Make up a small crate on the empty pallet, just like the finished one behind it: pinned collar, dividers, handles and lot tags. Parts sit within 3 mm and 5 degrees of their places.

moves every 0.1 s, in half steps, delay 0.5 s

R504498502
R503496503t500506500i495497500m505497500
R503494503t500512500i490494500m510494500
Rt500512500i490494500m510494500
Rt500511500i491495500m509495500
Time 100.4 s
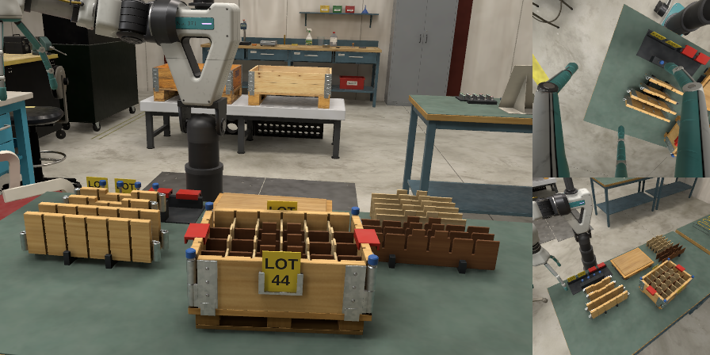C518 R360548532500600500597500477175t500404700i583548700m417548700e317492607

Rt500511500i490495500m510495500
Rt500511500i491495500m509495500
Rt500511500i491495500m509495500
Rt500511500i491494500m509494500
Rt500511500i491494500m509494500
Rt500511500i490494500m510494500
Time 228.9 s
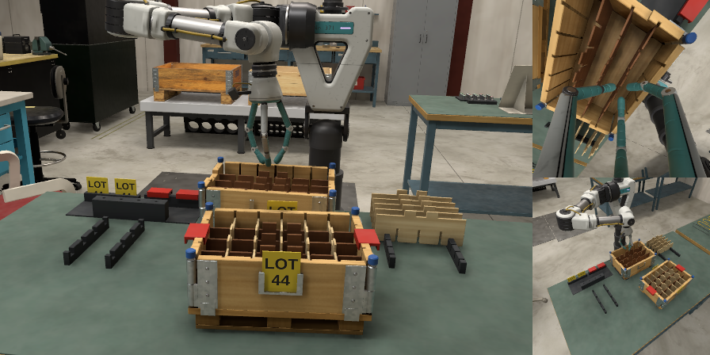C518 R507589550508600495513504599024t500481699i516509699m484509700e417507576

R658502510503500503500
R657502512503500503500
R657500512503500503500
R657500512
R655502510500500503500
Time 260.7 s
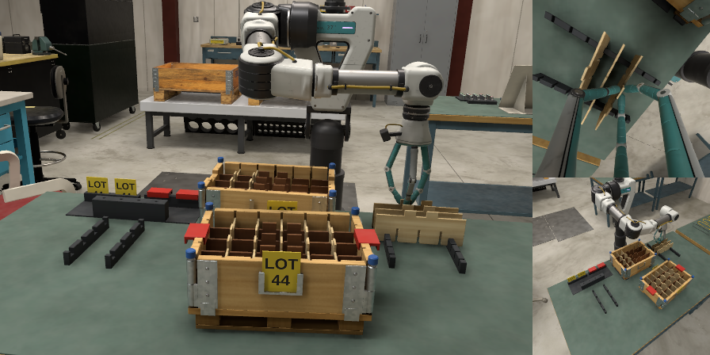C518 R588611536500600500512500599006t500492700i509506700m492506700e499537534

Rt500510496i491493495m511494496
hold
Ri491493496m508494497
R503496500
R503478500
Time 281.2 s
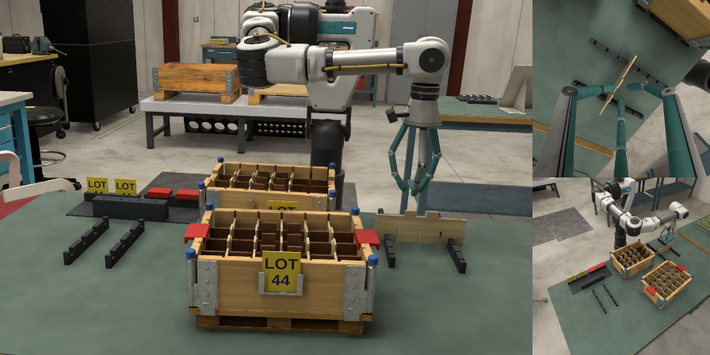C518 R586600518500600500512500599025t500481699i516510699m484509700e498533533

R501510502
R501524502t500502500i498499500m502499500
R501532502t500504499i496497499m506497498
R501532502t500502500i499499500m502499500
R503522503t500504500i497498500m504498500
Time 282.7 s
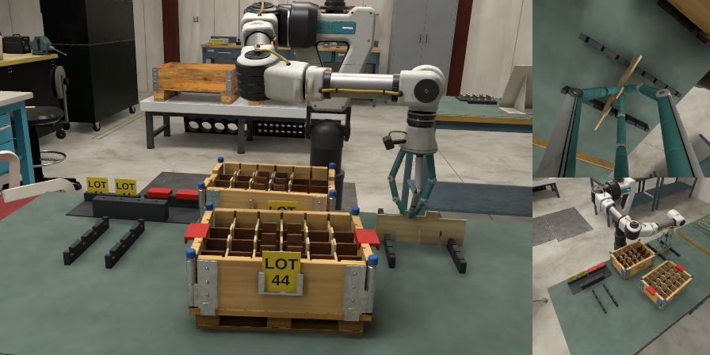C518 R586612518500600500512500599005t500490700i507505700m493505700e498538534

Ri490493495m510493496
Rm510494496
R501494502i491494496
R501476502
R503452503
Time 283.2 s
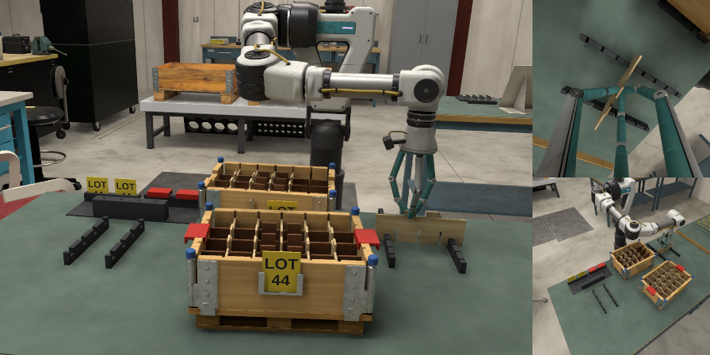C518 R586611518500600500512500599001t500491699i504503699m495503699e498538534

R504414502t500509497
R503384503
R504364502
R500364503500498500500
R488382505500488500500
R470406507498474501500e472432495
R434432514500448500500e435438500
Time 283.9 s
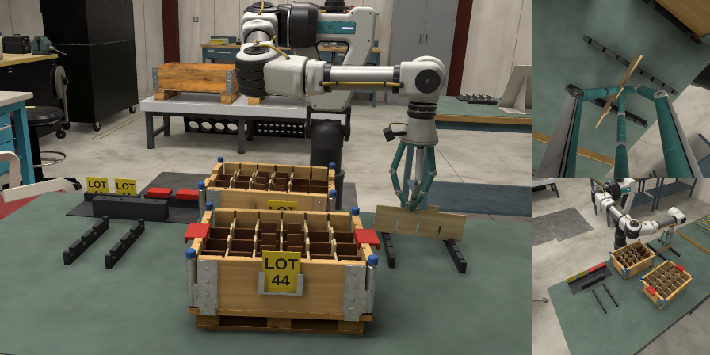C518 R586602518500600500512500599001t500491699i504503699m495503699e498532533

R399450520500422500500
R373464524502402499500
R363472524500394500500
R362476525500392500500
R363478527500392500500
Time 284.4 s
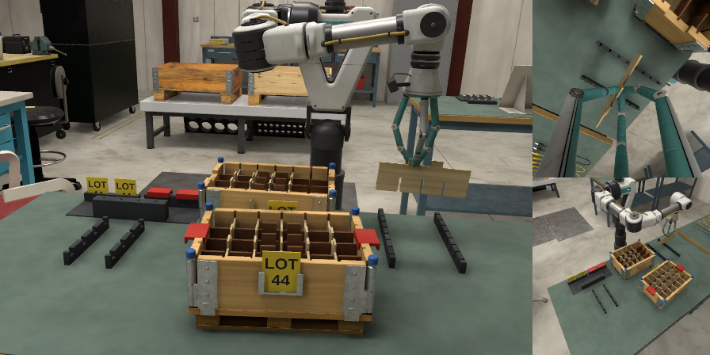C518 R583578519500600499503501600001t500491699i504503699m495504699e493517531

R363480527501392502500e369492553
R367482526501394502500e370476563
R382492521500404500500e382482565
R403502519500420500500
R439524515500446500500
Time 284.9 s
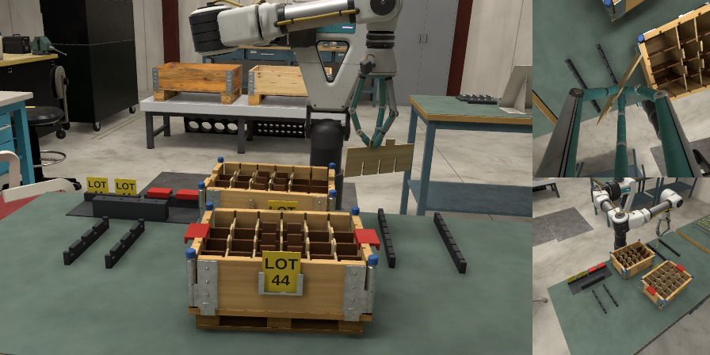C518 R556571523502600499437502578001t500491699i504503699m495504699e465514537

R470534507
R493530504
R501516502501496502500
hold
hold
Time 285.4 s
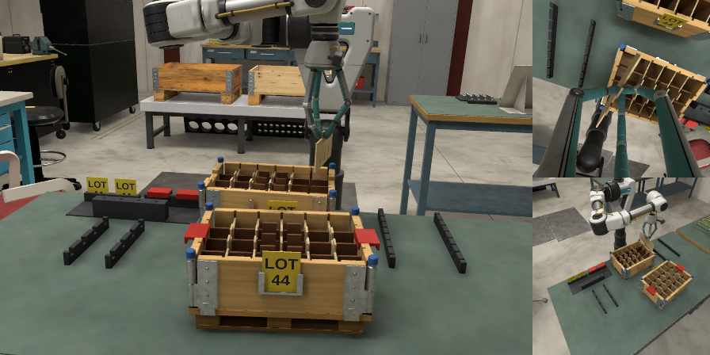C518 R530569528503600500402503520001t500491699i504503699m495504699e443512549

hold
R503504500500502500500
R504508499501502502500
hold
hold
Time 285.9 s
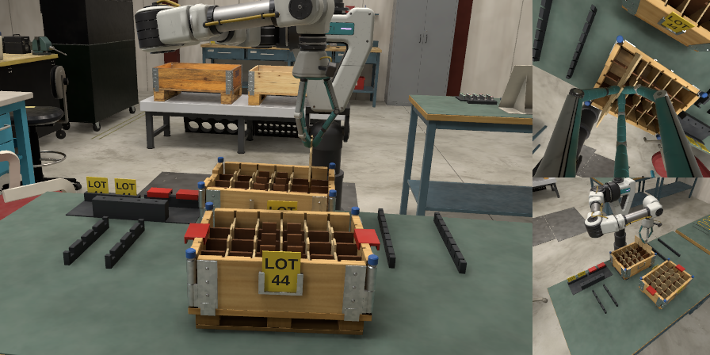C518 R527574528502600501401502511001t500491699i504503699m495504699e441515550

R503500500
hold
hold
R501502502
R504506502
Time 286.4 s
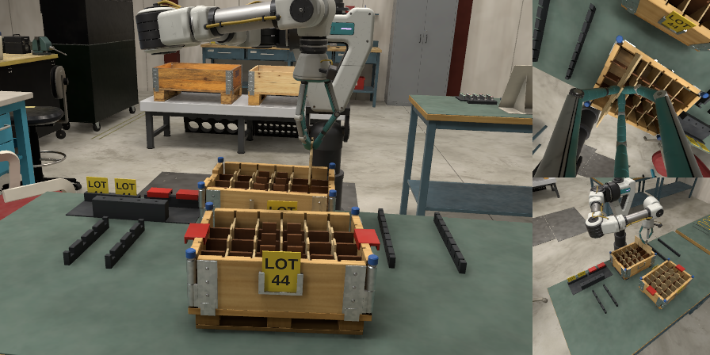C518 R527575528502600501401501512001t500491699i504503699m495504699e442515550

R503514503
R503520503
R501518504
R502512506
R502510506
R503514503
R501516502
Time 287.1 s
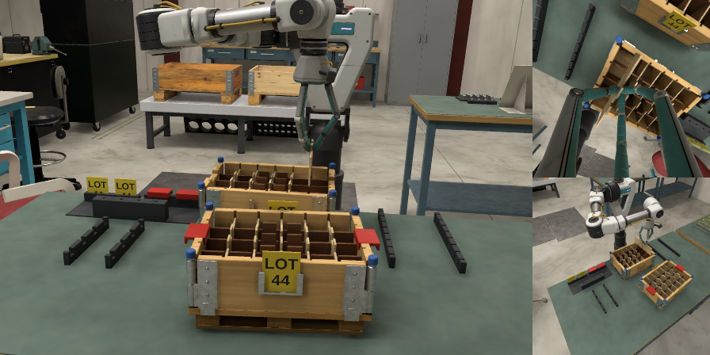C518 R527577528502600501401501512001t500491699i504503699m495504699e442516550

R503514500
hold
hold
hold
hold
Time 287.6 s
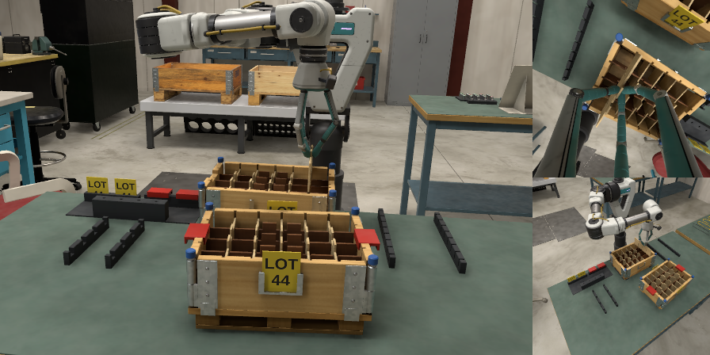C518 R527581528502600501401501512001t500491699i504503699m495504699e441518550

R502498499503500500500
R502500496506500500500
R502500493509502498500
R502500493509500498500
R502504496
R502512499503500500500
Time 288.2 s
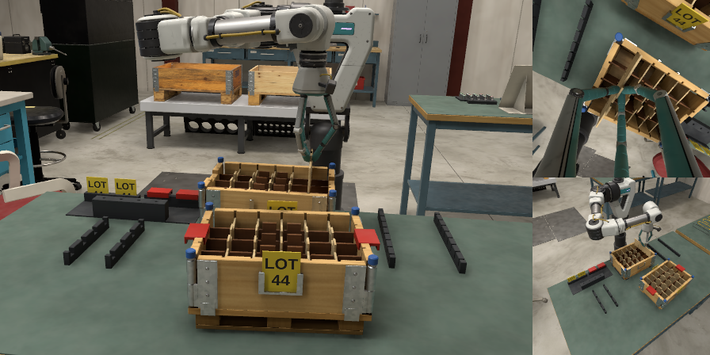C518 R527582528502600501401501512001t500491699i504503699m495504699e442519550

R501524502
R501536502
R501548502
R503554503
R504554502
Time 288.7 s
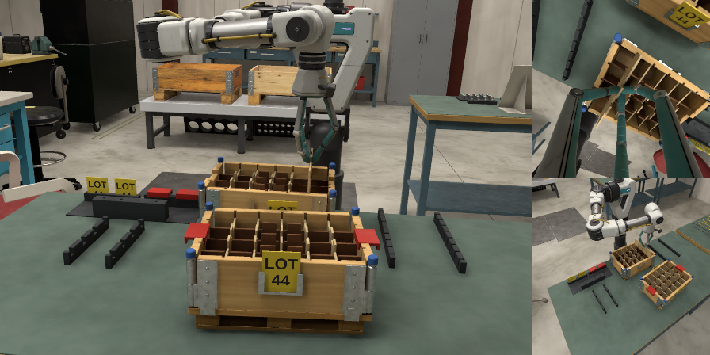C518 R527583527503600507401502512001t500491699i504503699m495504699e442520550

R504552502
R501542502
R501528502t500506498i493495497m507495497
R501508502t500502499i498498499m502498499
R503492500t500499500i501500500m499500500
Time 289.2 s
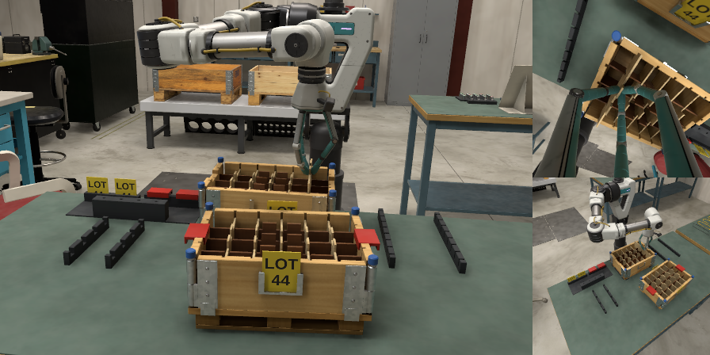C518 R527592527502600507401501512001t500491699i504503699m495504699e442525551

Rt500499500i501501500m499501500
Rt500499500i502501500m498501500
R503496503t500498500i502501500m498501500
Rt500496500i505503500m495503500
Ri505503500m495502500
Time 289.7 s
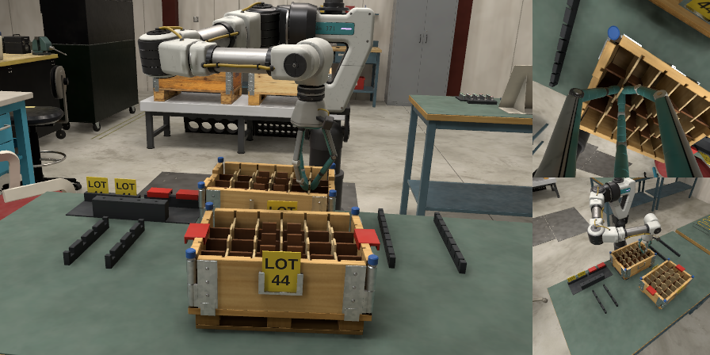C518 R527599527502600507401502513002t500490699i505504699m495504699e442528551

Rt500499500i504502500
R501488502
R501468502m499500500
R488454510500510500500
R464452528500524503500
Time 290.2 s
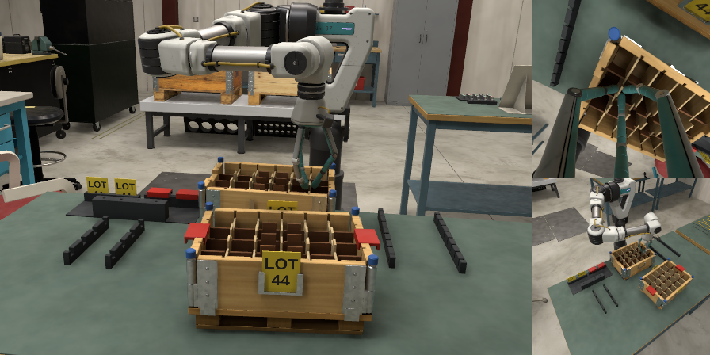C518 R527598527502600507401502513012t500486700i509506700m490506699e442528551

R429460547498542504500t500495500i505502500m495503500e428474558
R398472565498560504500t500489500i510505500m490506500e403476590
R379482576498572504500t500485500i514507500m487508500
R370490584500578506500t500483500i515509500m485508500
R368492586500580506500t500487500i512507500m488507500
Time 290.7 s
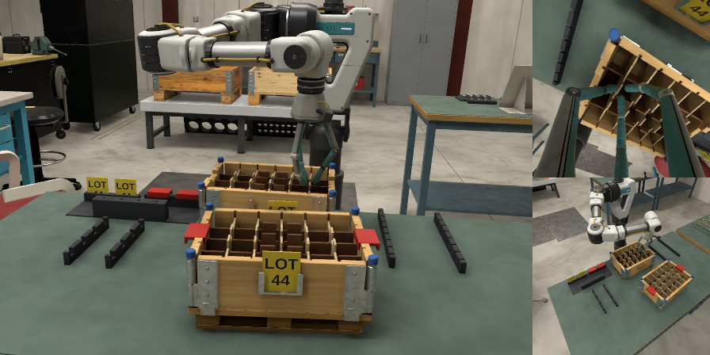C518 R526593527503600507401502515016t500486699i512508700m488507699e440525552

R370494584500580506500
R370494584500580506500
R370494584500580506500
R370494584500580506500
R371492583498580504500
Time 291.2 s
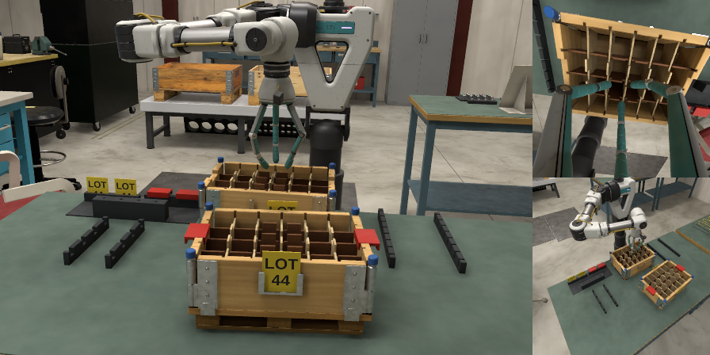C518 R503589541502600504419500558054t500466700i529517700m471517700e418521576

R374494580498578504500
R380500578498574504500
R402512564498560501500
R432526544498542501500e515482613
R464550525500524503500
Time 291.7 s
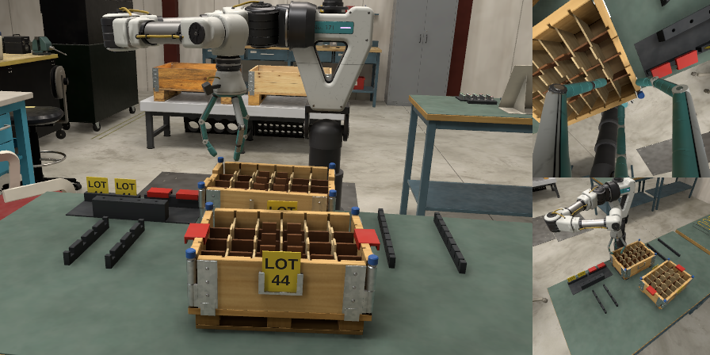C518 R474588558501600501465499594064t500461700i533519700m466519699e403516616

R485574510500512503500
R495592504
R501602502
R503596500
R503582500
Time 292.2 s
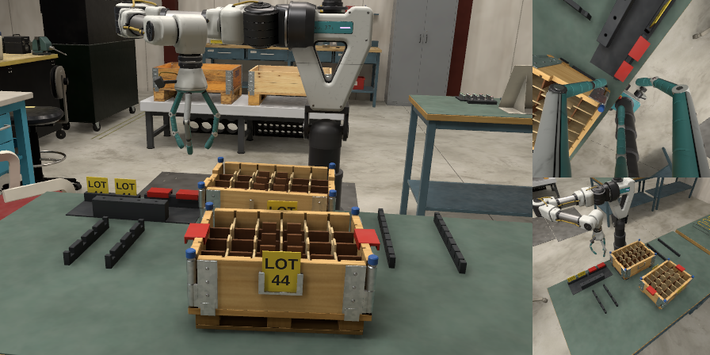C518 R452591571501600500509500600064t500461700i533519700m466519699e404511646

R504558502
R503530503
hold
hold
hold
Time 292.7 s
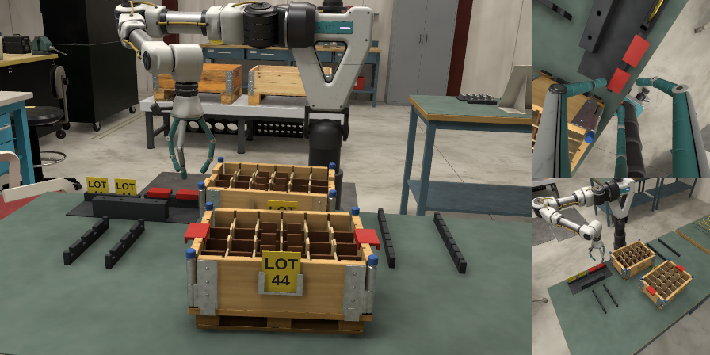C518 R451610572500600500513500599064t500461700i533519700m466519699e403513642

R503510500
R504522502500498500500t500502500i498499500m502499500
R504530502t500505499i493496499m506496499
R504530502t500502500i498499500m502499500
Rt500505500i496498500m504498500
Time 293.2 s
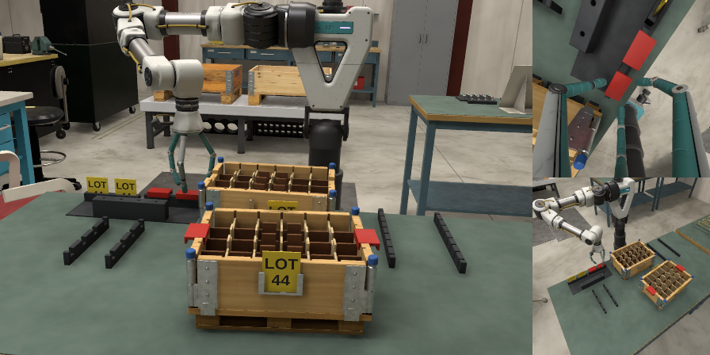C518 R451616572500600500513500599064t500461700i533519700m466519699e403513641

Ri496498500m503498500
R503500500t500505500m504498500
Rt500504500i497498500m504498500
Rt500515496i482489494m518489495
Rt500530490i463478485m536478485
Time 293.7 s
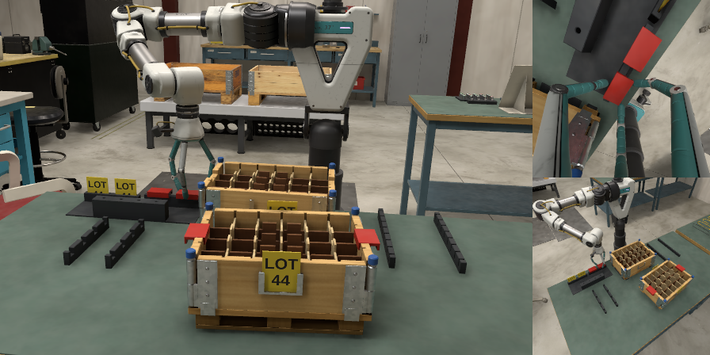C518 R451621572500600500512500599055t500465699i529517699m470517699e403515638

Rt500536486i460474480m539475481
Rt500529491i484479492m516480492
Rt500520494i499486498m505487497
R501494502t500514497i506491501m497491500
R501478502t500510498i510493502m493494501
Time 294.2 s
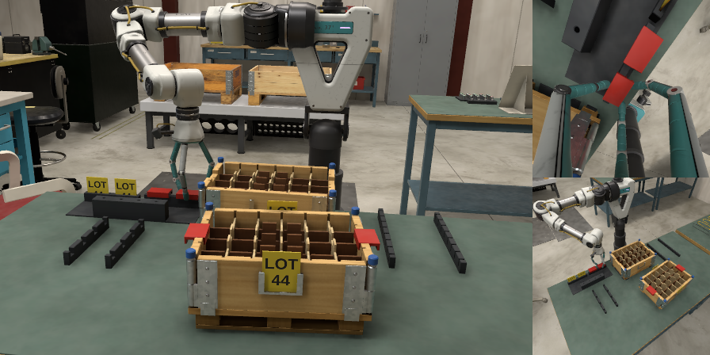C518 R451622572500600500512500599032t500470699i512514696m487514696e403515638

R501452502t500507499i513495503m490496502
R504416502t500505499i514497503m488497503
R504386502t500503500i510498502m489499503
R504364502t500504500i500497500m498498501e506486550
R504356502t500508499i491495497m508495497
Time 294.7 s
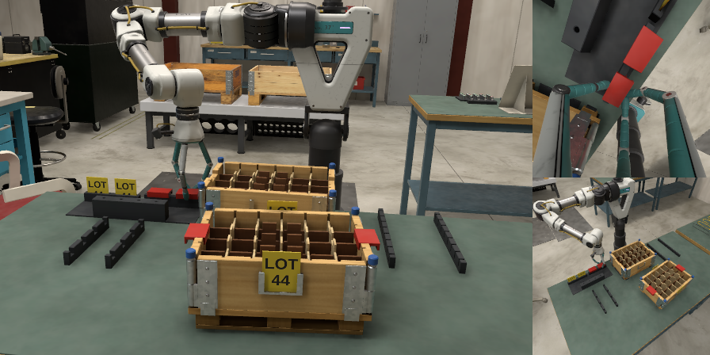C518 R451621572500600500512500599028t500470698i506514694m492514695e403514638

R505366503t500514497i483493495m517492494
R510384502502502499500t500512497i487494495m514494495
R532412491502514499500t500514497i493493498m506495498
R559440476502528499500t500510499i502495501m499495501
R596466458500544500500t500507499i506496502m495496502
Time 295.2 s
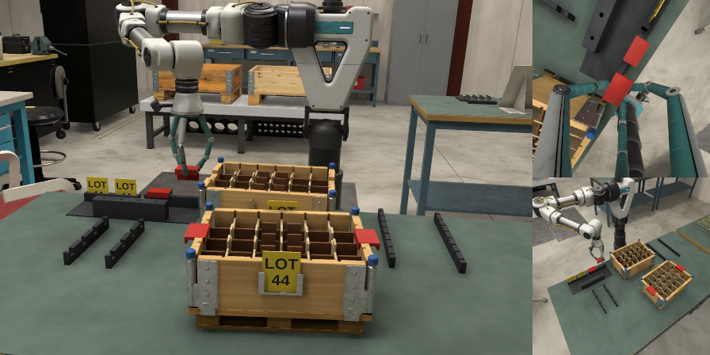C518 R451598572500600499512501599038t500469699i517514698m482515698e404511646

R622484446500556500500t500505500i507497502m493497502
R638496441500562500500t500504500i508497502m492497502
R643502439502566499500t500503499i507498501m493498501e523522305
R644504441502566499500i505498501m495498501e542520305
R645504443502568499500t500503499i504498500m496498500e561514312
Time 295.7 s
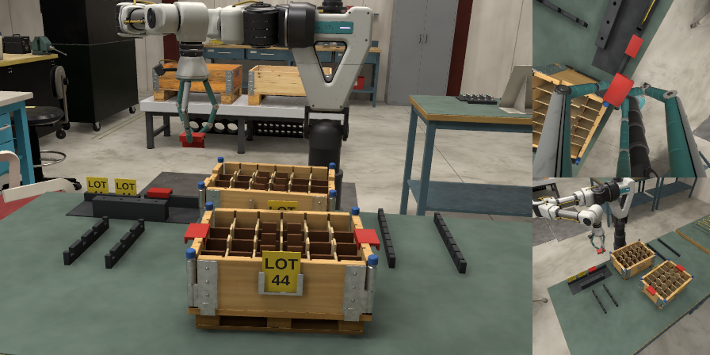C518 R459581569500600499525501597031t500470699i510515696m489516697e403512637

R645506443500568500500e576514320
R644504441499568498500i499497500m501497500e587514337
R644506441499568498500t500504500i492495498m508496498e599512351
R642504442499568498500t500507499i488495496m512495496
R644504441499568498500t500506499i494497498m507497498
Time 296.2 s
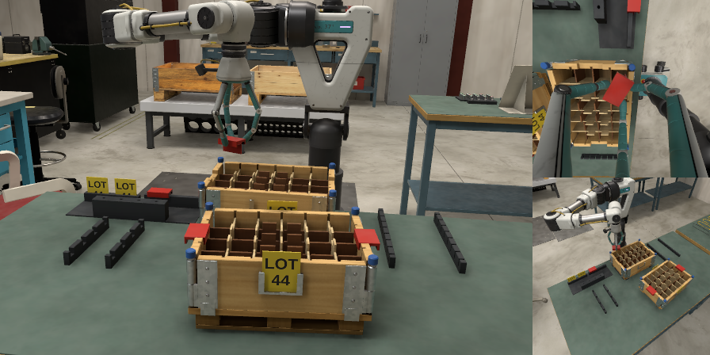C518 R488581556500600500566500575041t500469699i519515699m480516699e409517593

R644506444499566498500i500497500m499499500
R641508444499566498500t500505499i504498501m495499501
R634510447499562498500t500504499i505498501m494499501
R604514459499548498500i505498501m494499502
R573516472499532498500t500503500i505498501m495498502e566570473
